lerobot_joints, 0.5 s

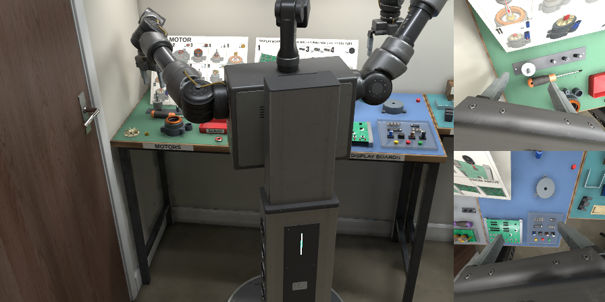R joints -18 140 19 106 -67 43 132, 442 -453 283, 0 0 -100, 0 -100 0, 110. L joints 110 25 -134 42 -72 41 -114, 680 423 137, 8 -9 -99, -67 -75 1, 81. Torso joints 655. Base. Camera -1297 297 962, 86 -7 -51, -11 -99 -4
{"right_j1.pos": -18.0, "right_j2.pos": 140.4, "right_j3.pos": 19.0, "right_j4.pos": 105.8, "right_j5.pos": -66.7, "right_j6.pos": 42.8, "right_j7.pos": 132.0, "right_grip.pos": 100, "left_j1.pos": 109.7, "left_j2.pos": 25.4, "left_j3.pos": -133.7, "left_j4.pos": 42.1, "left_j5.pos": -72.1, "left_j6.pos": 41.4, "left_j7.pos": -113.7, "left_grip.pos": 73, "t1.pos": 654.7, "forward.pos": 0.0, "left.pos": 0.0, "turn_left.pos": 0.0}

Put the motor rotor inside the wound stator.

{"right_j1.pos": -18.1, "right_j2.pos": 140.4, "right_j3.pos": 18.9, "right_j4.pos": 105.7, "right_j5.pos": -66.6, "right_j6.pos": 42.8, "right_j7.pos": 131.9, "right_grip.pos": 100, "left_j1.pos": 108.6, "left_j2.pos": 25.2, "left_j3.pos": -134.2, "left_j4.pos": 42.0, "left_j5.pos": -69.6, "left_j6.pos": 40.9, "left_j7.pos": -111.7, "left_grip.pos": 73, "t1.pos": 655.1, "forward.pos": 0.1, "left.pos": 0.0, "turn_left.pos": 0.0}
